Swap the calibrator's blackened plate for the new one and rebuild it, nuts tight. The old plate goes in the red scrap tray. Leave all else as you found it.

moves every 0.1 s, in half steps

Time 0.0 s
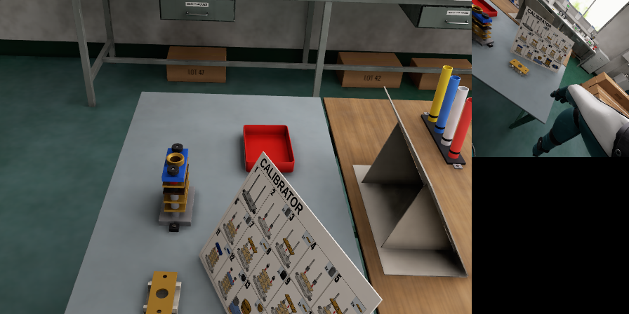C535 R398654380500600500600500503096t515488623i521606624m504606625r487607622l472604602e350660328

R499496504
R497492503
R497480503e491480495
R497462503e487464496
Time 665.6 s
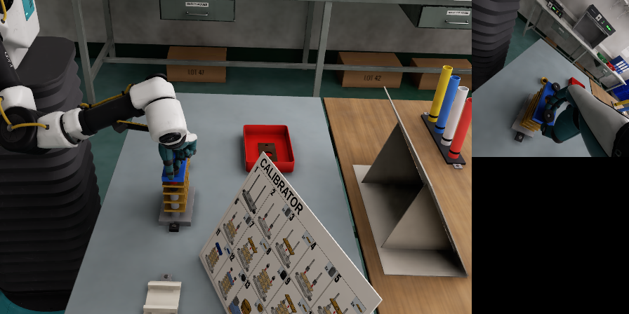C535 R469680492500600501506500600027t515524624i524566625m506566626r490540566l479539560e394648480

Rt500504500i500495500m500500499
Rt500504500i500500499
Rt500505499i499496499m500496499
Rt502520494i498488496m500488496r500501498l500501498
Rt504533486i497480493m499481492r500500497l501500497
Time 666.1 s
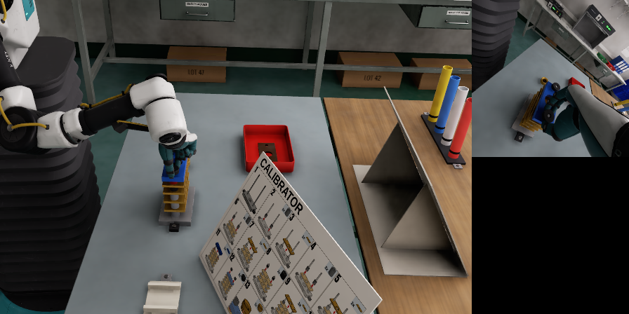C535 R469680492500600501506499600020t515529624i524563625m506565625r490540565l479539559e394648480

Rt504534484i497480492m499481491r500500497l501500497
Rt504533485m499483492r500500497l501501497
Rt503526490i497485495m500487494r500500497l501500497
Rr500500497l500500498
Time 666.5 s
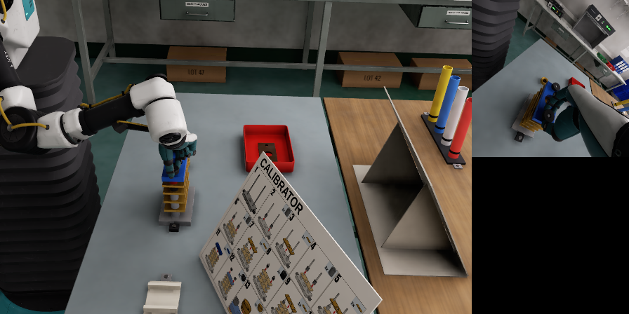C535 R469680492500600501507499600019t515530624i524563625m506564625r490540561l479539555e394648480

R498496501500504500500r500500497l500500498
R498496501500508500500r500501497l500500498
R499496503499514498500
R499496503497518499500m499486494r500501498l500501498
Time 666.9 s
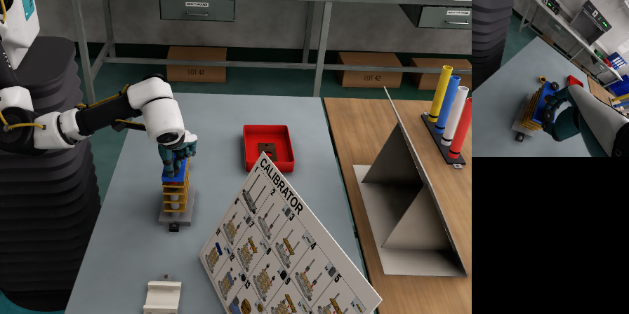C535 R469680492500600500513500599019t515530624i524563625m507564625r490541558l479539553e393648479

R499496503500520500500
R498496501500518500500
R498496501500516500500r500501499l500501499
R498496501500512500500t503527489i497483494m499485494
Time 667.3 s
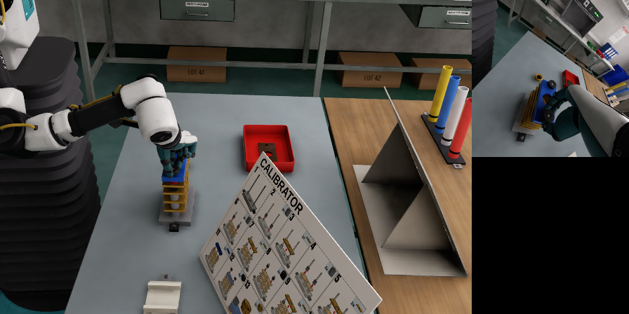C535 R469680492500600500524500597019t515530624i524563625m506564625r490542557l478541551e389647476

R498496501500508500500l500501499
Rr499501499
Rt504531487i497481493m500484493
Rt505535484i497480492m500482492
Rt505536483i496479491m500481491r500501500
Rt504530487i496482493m500484493
Rt503527489i496484494m500486494
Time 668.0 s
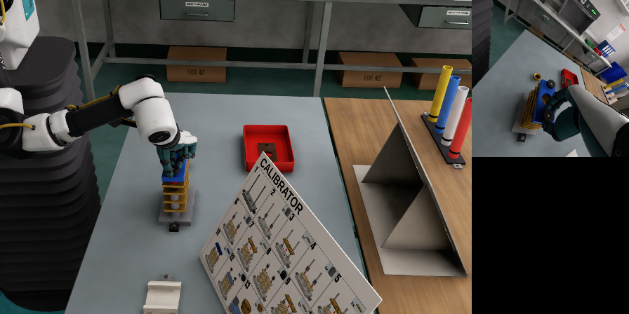C535 R469680492500600501527500596018t515530624i524563625m506564625r490543556l478542551e388647475

R498496501500504500500t504531487i497482493m499484493
R498496501500508500500t504535484i497480492m499482492
R498496501499512498500t505536482i497479491m499481491
R499496503499514498500i496479491
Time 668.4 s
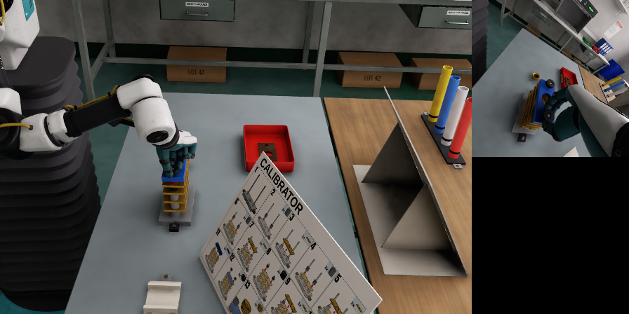C535 R469680492500600501531499595018t514530624i525562625m506564625r490543556l478542551e387647474

R497496504498518501500t505533485i495481492m500483492
R499496503500518500500t504526489i496485494m500486493r500500499
R499496503500518500500t504525490m500486494
R498496501500514500500t505526490
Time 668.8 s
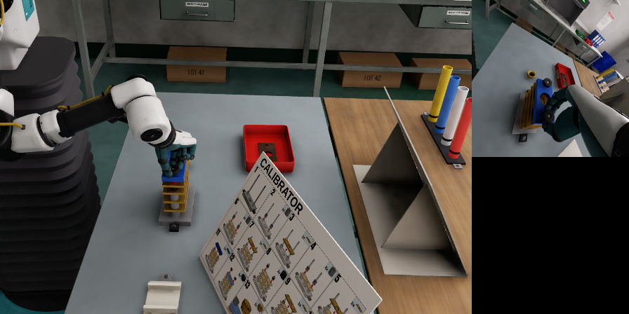C535 R469680492500600501542500591018t514529624i525562625m506564625r490543555l478542550e383646472

R498496501500510500500i497486495m499487495
R498496501500506500500
Rt506530488i496484494m499485493
Rt506534485i496481493m499483492
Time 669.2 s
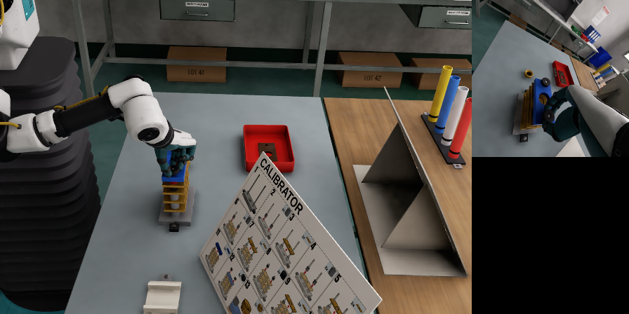C535 R468680492500600501546499589018t514530623i524562625m506564625r490543555l478542550e382645471

Rt507537483i496479492m499481491
Ri497479491
hold
R498496501498502501500i496479491
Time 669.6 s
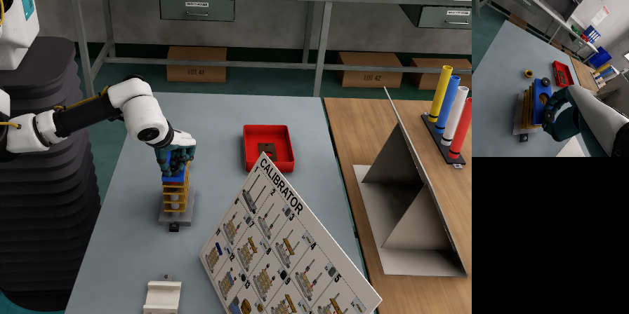C535 R468680492500600501546499589017t515530624i525562625m504563625r490543555l478542550e382645471

R498496501498504501500t505531487i495482493m502485494
R498496501500510500500t504526490i495485494m502488495
R498496501499514498500t504530488i496483493m501486494
R498496501499516498500t505533485i496480492m499484492
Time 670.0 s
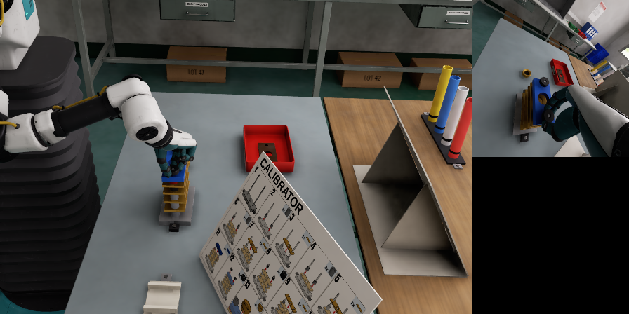C535 R469680492500600501551500586018t515530624i524563625m506564625r490543555l478542550e380645470

R498496501500518500500t506537482i496478491m499482491
R498496501500520500500
R498496501500518500500
R498496501500512500500
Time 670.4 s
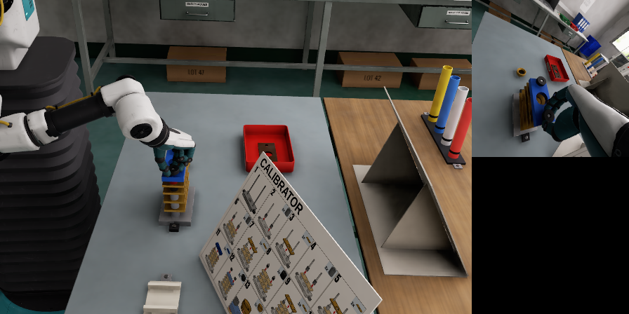C535 R468680492500600501561500579018t515530624i524563625m505564625r490543555l478542550e377643468

R498496501500508500500
hold
hold
hold
R498496501498502501500
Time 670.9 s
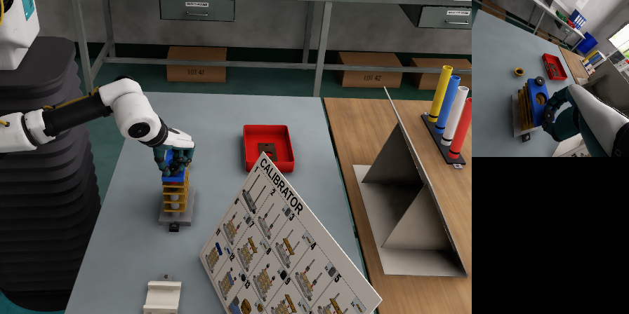C535 R468680492500600501564499577018t515530624i524563625m505564625r490543555l478542550e376643467

R498496501498506501500
R499496503500510500500
R499494503500514500500
R498496501500516500500
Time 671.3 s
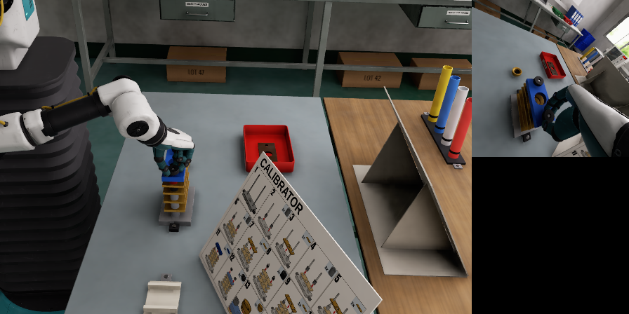C535 R469680492500600501567500574018t515530624i524563625m505563625r490543555l478542550e375642467

R498496501500520500500
R498496501497518499500
R498496501497516499500
R498496501500512500500
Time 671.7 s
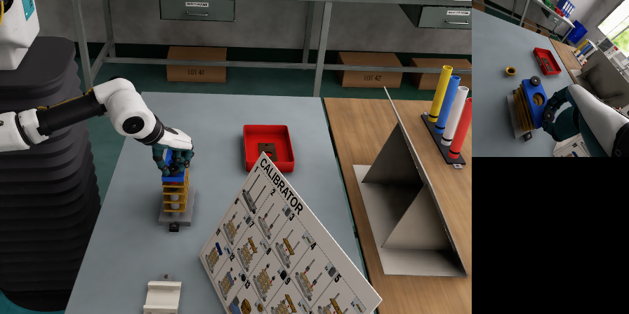C535 R468680492500600500576500565018t515530624i524563625m505564625r490543555l478542550e373642465

R500496500500508500500t505536482
hold
hold
hold
R500496500500504500500
